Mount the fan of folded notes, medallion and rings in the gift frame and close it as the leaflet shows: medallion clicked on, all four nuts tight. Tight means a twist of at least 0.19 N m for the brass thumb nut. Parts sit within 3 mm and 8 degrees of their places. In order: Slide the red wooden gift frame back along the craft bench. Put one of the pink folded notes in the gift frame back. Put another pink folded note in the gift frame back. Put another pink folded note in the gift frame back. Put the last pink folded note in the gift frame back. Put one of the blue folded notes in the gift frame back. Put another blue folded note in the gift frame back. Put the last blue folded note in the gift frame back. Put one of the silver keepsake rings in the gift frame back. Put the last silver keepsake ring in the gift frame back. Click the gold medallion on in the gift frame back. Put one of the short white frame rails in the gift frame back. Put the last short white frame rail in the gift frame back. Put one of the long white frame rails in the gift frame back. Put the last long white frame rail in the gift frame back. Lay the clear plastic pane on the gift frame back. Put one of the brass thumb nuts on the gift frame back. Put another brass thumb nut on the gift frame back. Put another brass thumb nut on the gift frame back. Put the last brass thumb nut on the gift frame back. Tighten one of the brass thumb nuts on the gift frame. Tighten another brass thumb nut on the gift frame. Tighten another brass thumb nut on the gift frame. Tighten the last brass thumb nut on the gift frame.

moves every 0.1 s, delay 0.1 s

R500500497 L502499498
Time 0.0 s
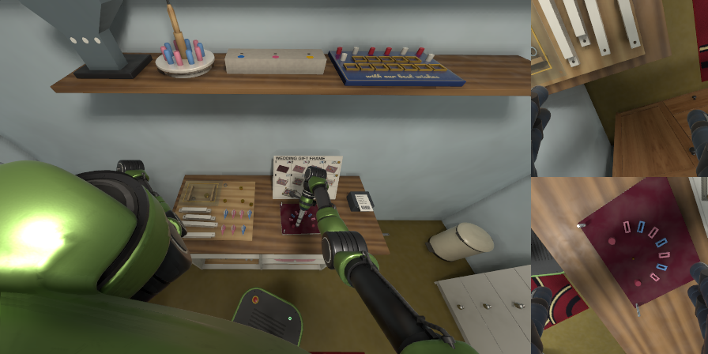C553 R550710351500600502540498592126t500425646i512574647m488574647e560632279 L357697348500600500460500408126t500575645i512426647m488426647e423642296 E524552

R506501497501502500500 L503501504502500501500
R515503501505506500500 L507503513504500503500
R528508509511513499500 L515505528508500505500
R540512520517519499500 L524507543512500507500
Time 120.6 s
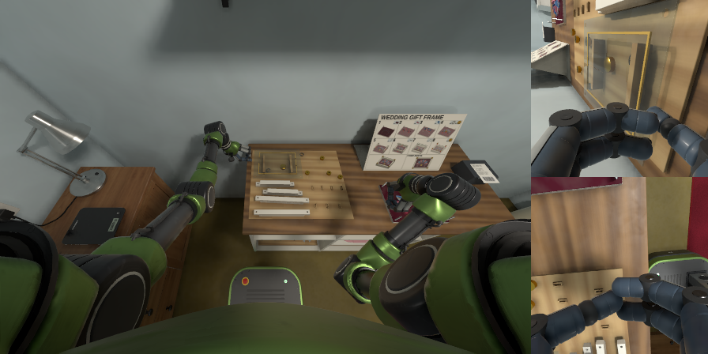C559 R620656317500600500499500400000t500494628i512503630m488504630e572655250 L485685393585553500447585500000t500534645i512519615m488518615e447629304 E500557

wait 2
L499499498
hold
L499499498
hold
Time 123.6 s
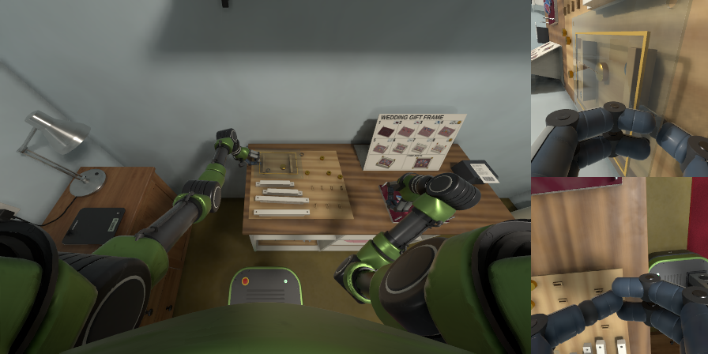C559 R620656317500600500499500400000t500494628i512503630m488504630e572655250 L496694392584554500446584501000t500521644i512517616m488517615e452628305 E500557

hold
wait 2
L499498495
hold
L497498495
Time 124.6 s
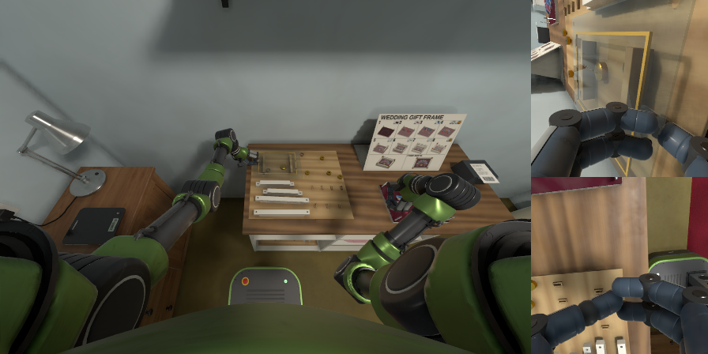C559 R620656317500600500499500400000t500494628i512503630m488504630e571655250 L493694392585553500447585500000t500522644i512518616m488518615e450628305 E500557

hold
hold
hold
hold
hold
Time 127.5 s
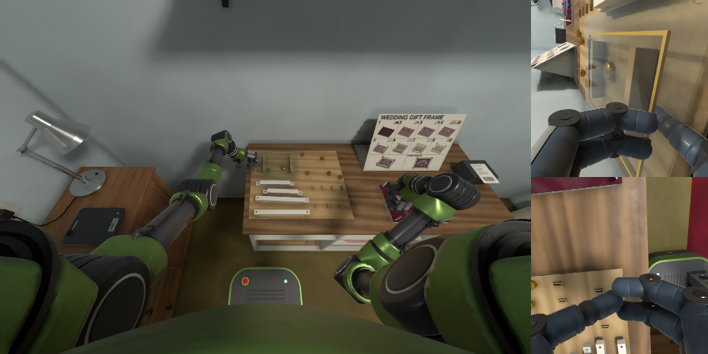C559 R620656317500600500499500400000t500494628i512503630m488504630e572655250 L494693392590544500456590500001t500536646i512518615m488518616e449627306 E500557

hold
Lt500485501
Lt500483499
Lt500475493
Lt500476491i500501500m500501500
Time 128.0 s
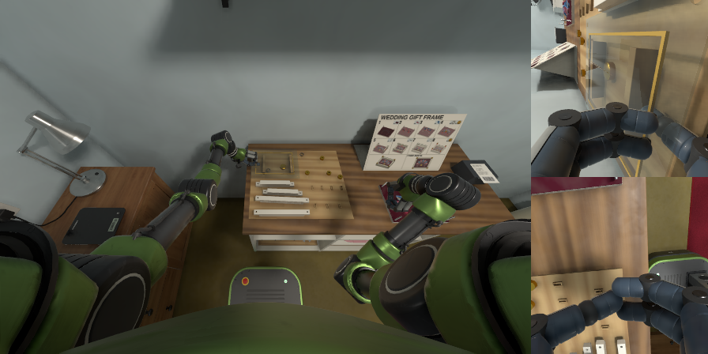C559 R620656317500600500499500400000t500494628i512503630m488504630e572655250 L494693392590544500456590500000t500525646i512518616m488517616e449627306 E500557

Lt500476490i500502500m500502500
Lt500477490i500504500m500504500
Lt500477489i500506500m500506500
Li500507499m500507499
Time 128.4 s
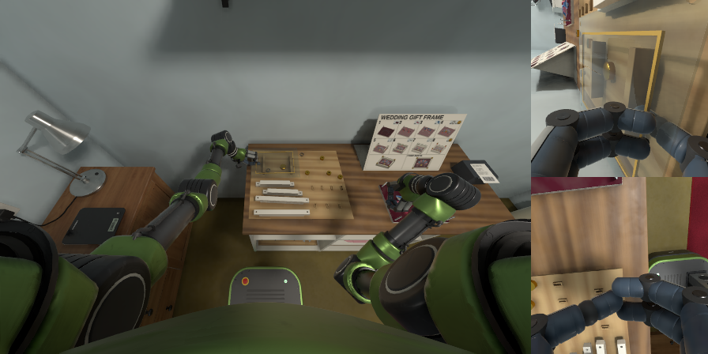C559 R620656317500600500499500400000t500494628i512503630m488504630e572655250 L494693392590544500456590500000t500521645i512516615m488516615e449627306 E500557

Lt500477490i500508499m500508499
hold
hold
L499493495
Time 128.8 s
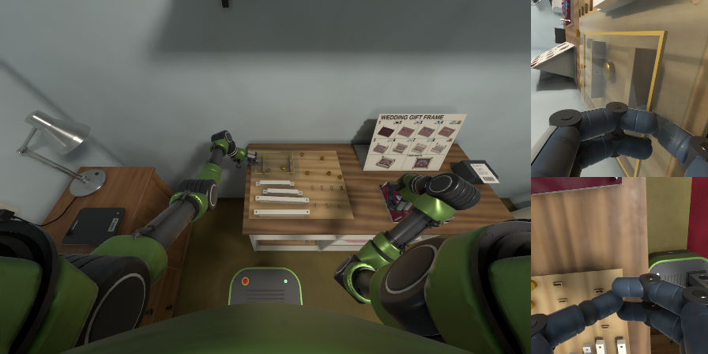C559 R620656317500600500499500400000t500494628i512503630m488504630e572655250 L494693392590544500456590500000t500523645i512518616m488518616e449627306 E500557

L499489496
L499483496500500498500
L498478496500500496500
L498474496500501495500
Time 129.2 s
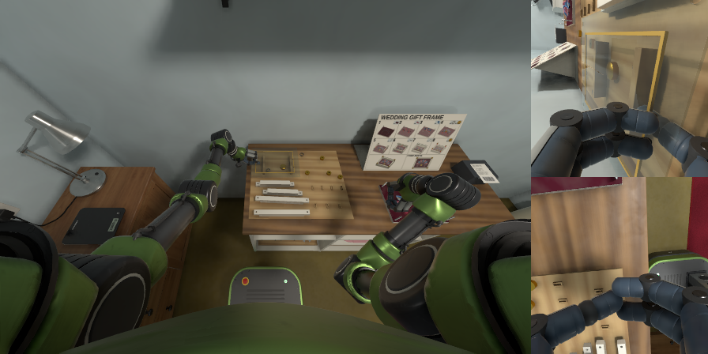C559 R620656317500600500499500400000t500494628i512503630m488504630e572655250 L494690392590544500456590500000t500524645i512519616m488519616e449629304 E500557

L498472497501501495500
L499472497
L499475497500500497500
L499483497
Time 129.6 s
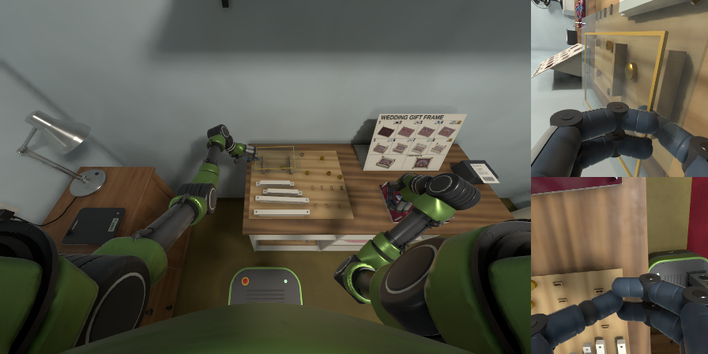C559 R620656317500600500499500400000t500494628i512503630m488504630e572655250 L493681392592540500460592501000t500524645i512519616m488519616e448630303 E500557

hold
hold
hold
hold
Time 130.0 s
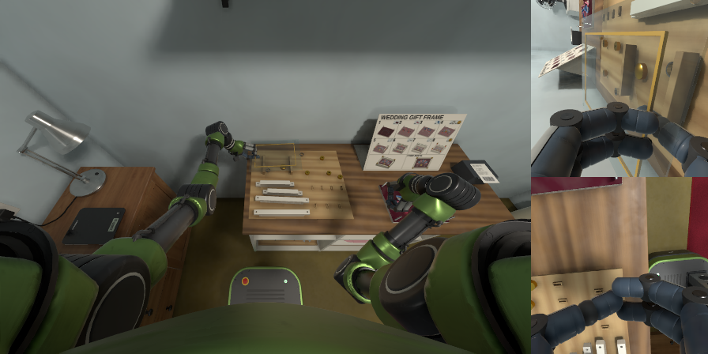C559 R620656317500600500499500400000t500494628i512503630m488504630e572655250 L493678392592539500461592500000t500524645i512519616m488519616e448630303 E500557

L488495494501499499500
L475492491501497499500
L458488487500492499500
L447486483500486499500
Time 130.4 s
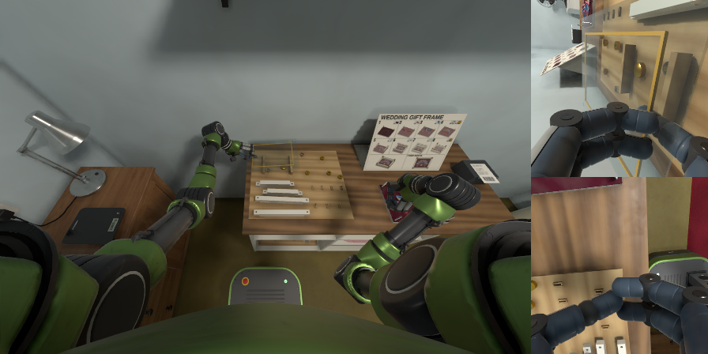C559 R620656317500600500500500400000t500494628i512503630m488504630e571655250 L486675390592539503461592499000t500524645i512519616m488519616e445634299 E500557

L439484480500481499500
L437483479500477499500
L437483479500474499500
L438483479500472499500
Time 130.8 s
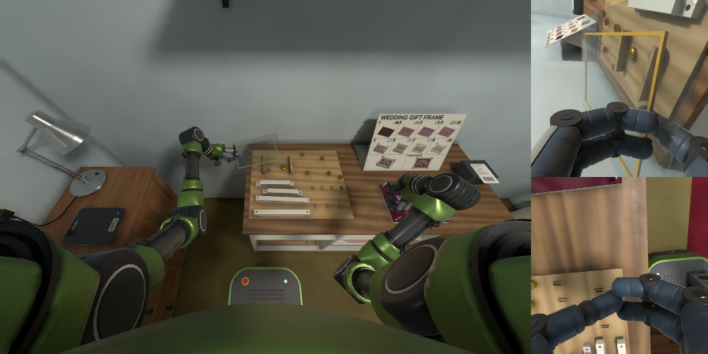C559 R620656317500600500499500400000t500494628i512503630m488504630e572655250 L465670385588539527462592489000t500524645i512519616m488519616e438644284 E500557

L440484478500470498500
L441484479501469498500
L443484480501469499500
L444484480501469499500
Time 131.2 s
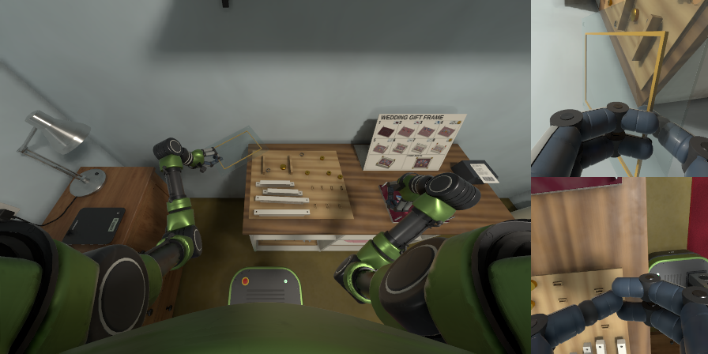C559 R620656317500600500499500400000t500494628i512503630m488504630e572655251 L444664378572539558469592476000t500524645i512519616m488519616e436651269 E500557

L444484481500470499500
L444485481500469499500
L443484481501469499500
L441484481501469499500
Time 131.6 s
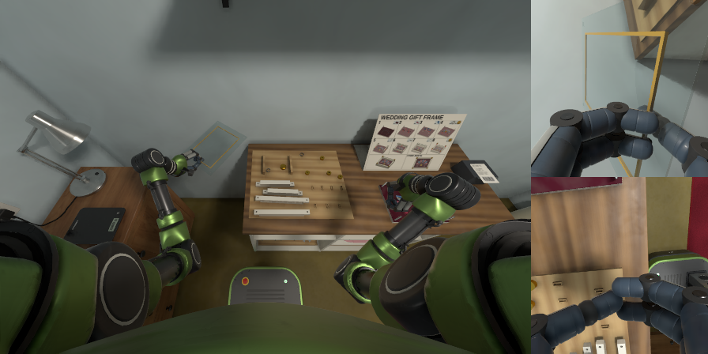C559 R620656317500600500499500400000t500494628i512503630m488504630e572655251 L423658373546539580481592467000t500524645i512519616m488519616e436654260 E500557

L440483480501471500500
L439483480501472500500
L439482481501474500500
L440483482501477500500
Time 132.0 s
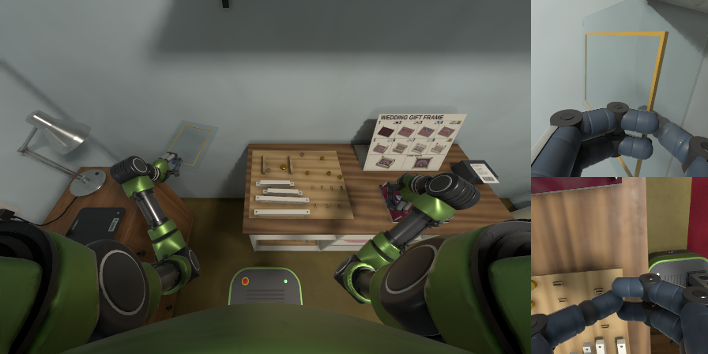C559 R620656317500600500499500400000t500494628i512503630m488504630e572655251 L402652367516538591493592463000t500524645i512519616m488519616e435655256 E500557

L444484483501482500500
L451487485501487500500
L463495489
L476503492
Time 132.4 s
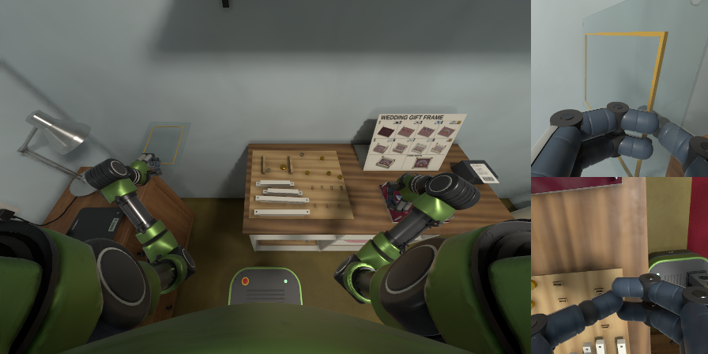C559 R620656317500600500499500400000t500494628i512503630m488504630e572655251 L384648362500538593500593462000t500524645i512519616m488519616e431654257 E500557

L488504495
hold
L499501498
hold
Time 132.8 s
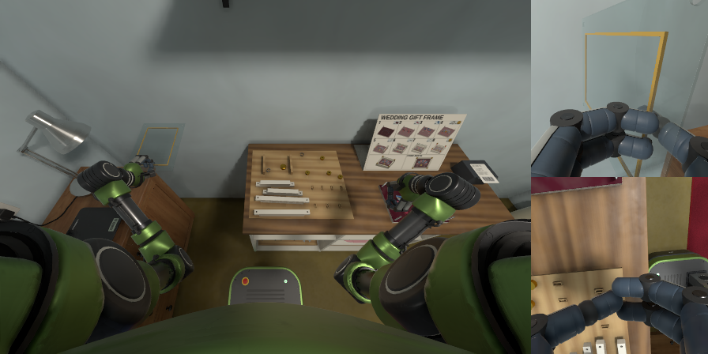C559 R620656317500600500499500400000t500494628i512503630m488504630e572655251 L381649361500538593500593462000t500524645i512519616m488519616e430654256 E500557

hold
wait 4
R492504510500499500500t500500499i500501500m500501500
R483509523t500493501i500509501m500509501
R472514539500498500500t500487501i500517500m500511500
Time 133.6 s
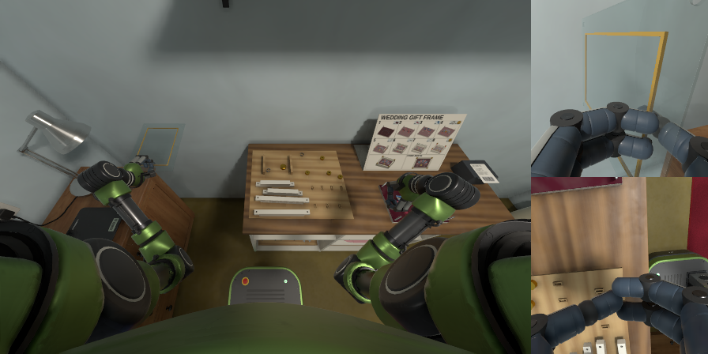C559 R619657319500600500500500400000t500493628i512503630m488505630e571655252 L381649361500538593500593462000t500524645i512519616m488519616e430654256 E500557

R464518551500497500500t500483501i500516500m500516500 L500501499
R458521558501495500500i500513500m500513501
R456522561501495500500
R455522562501494500500
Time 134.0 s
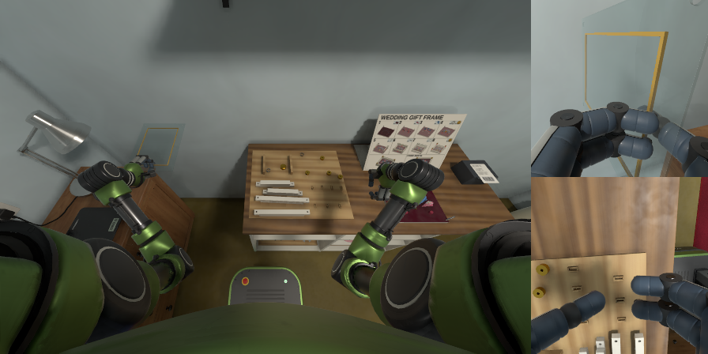C559 R606663337500600499504499400027t500477629i512521630m488521630e569655257 L381649361500538593500593462000t500524645i512519616m488519616e430654256 E500557

R455522562501494501500m500502500
R455522563501494501500
R455522563501493501500
R455521563501493500500
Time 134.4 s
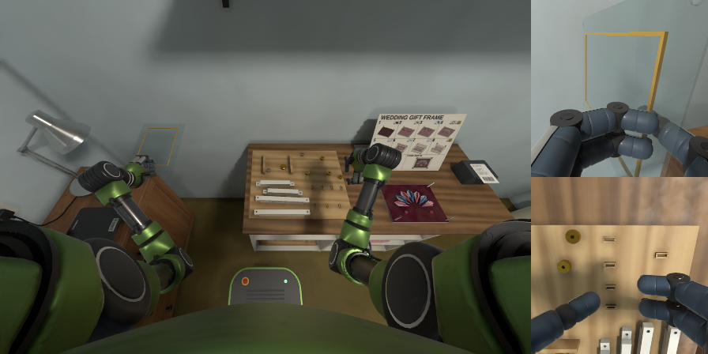C559 R591671359500600499511499401031t500475629i512523631m488523631e568652268 L381649361500538593500593462000t500524645i512519616m488519616e430654256 E500557

R454521563502493500500
R455521563502494500500
R455522562502494501500
R455522562501495501500
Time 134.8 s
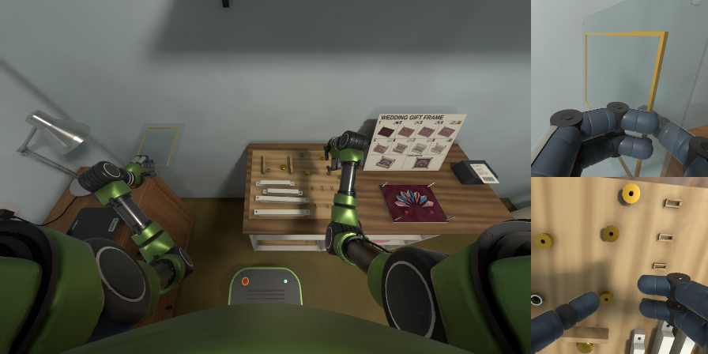C559 R575678381500600499519499402031t500475629i512523631m488524631e565646282 L381649361500538593500593462000t500524645i512519616m488519616e431654256 E500557

R456522561501495500500
R459525557501496500500
R464529549502496500500
R475531532
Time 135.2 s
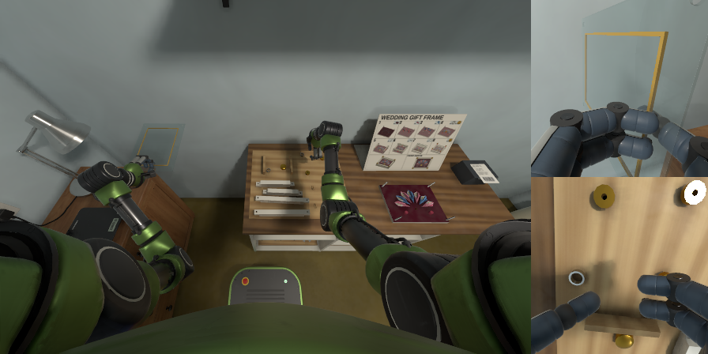C559 R560687403500600498525498403031t500475629i512523631m488524631e560634299 L381649360500538593500593462000t500524645i512519616m488519616e431654256 E500557

R487530515
R496521503
R501510498501500501500
hold
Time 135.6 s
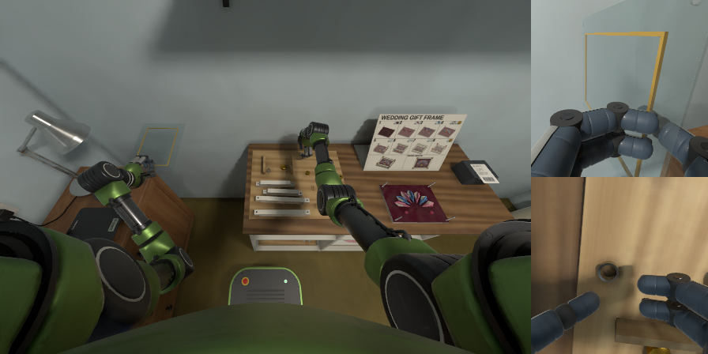C559 R554696409500600499527499404031t500475629i512523631m488524631e559630303 L381649360500538593500593462000t500524645i512519616m488519616e431654256 E500557

hold
hold
hold
hold
R501500498
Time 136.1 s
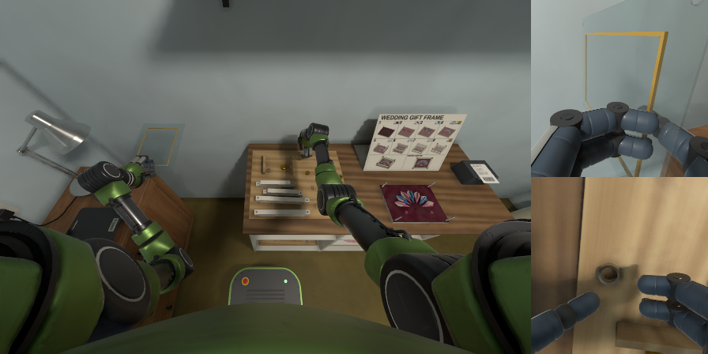C559 R555697409499600500527500404031t500475629i512523631m488524631e559630303 L381649360500538593500593462000t500524645i512519616m488519616e431654256 E500557

R502500498
hold
hold
hold
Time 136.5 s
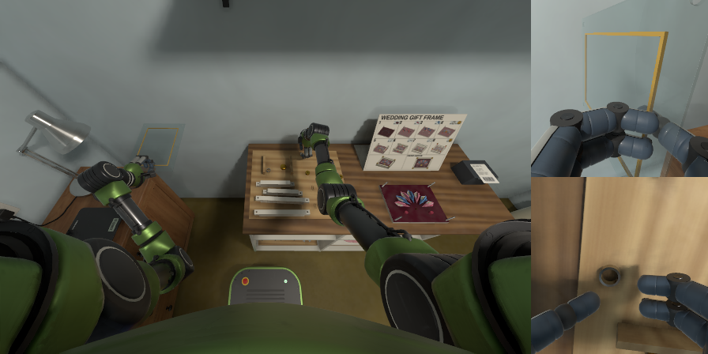C559 R555697410499600500527500404031t500475629i512523631m488524631e559630304 L381649360500538593500593462000t500524645i512519616m488519616e431654256 E500557

R501509502
R502517506501500499500
R502520505
R502516499
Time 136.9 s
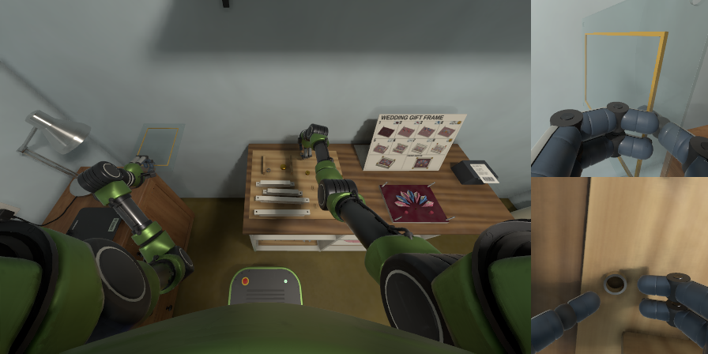C559 R556702412500600500527500404031t500475629i512523631m488524631e559626308 L381649360500538593500593462000t500524645i512519616m488519616e431654256 E500557

R501509495
hold
hold
R500497494500500500500
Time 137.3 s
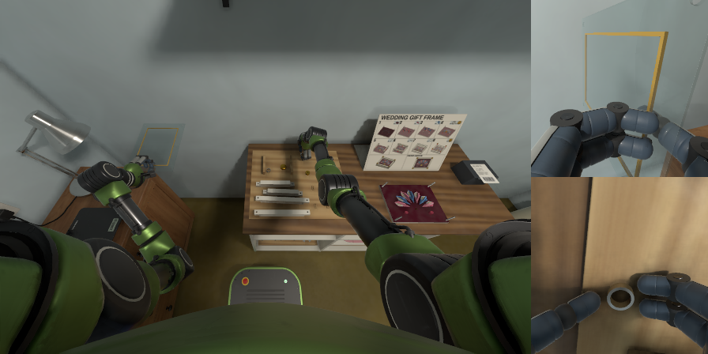C559 R556705413500600500526500404031t500475629i512523631m488524631e559624309 L381649360500538593500593462000t500524645i512519616m488519616e431654256 E500557

hold
hold
hold
R500497493
hold
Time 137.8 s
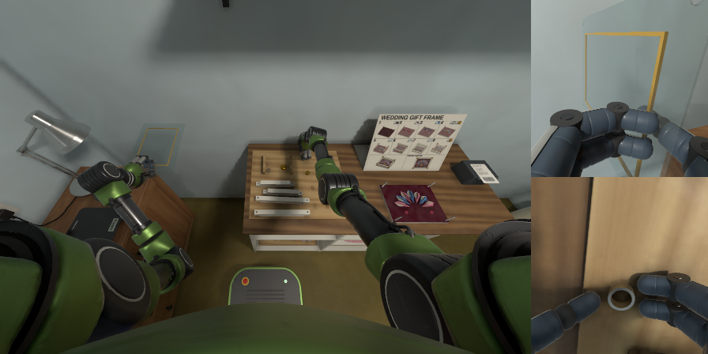C559 R556705413500600500526500404031t500475629i512523631m488524631e559624309 L381649360500538593500593462000t500524645i512519616m488519616e431654256 E500557

Rt500504501i500495500m500495500
hold
Rt500505500i500495500m500495500
Rt500505500i500495500m500495500
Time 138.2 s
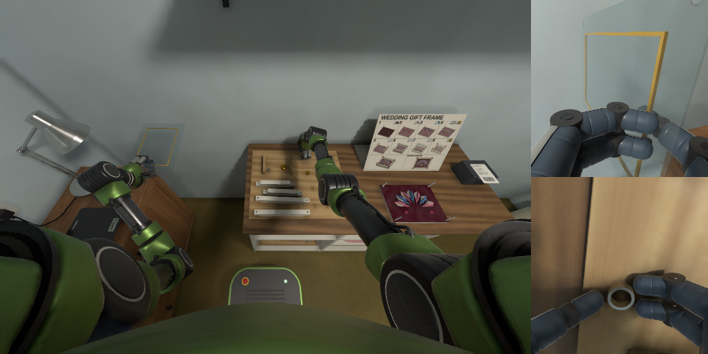C559 R556705413500600500526500404023t500479630i512519631m488519631e559624309 L381649360500538593500593462000t500524645i512519616m488519616e431654256 E500557

Rt500505500i500495500m500495500
Rt500505500i500495500m500495500
Rt500501500i500495500m500499500
Ri500498500
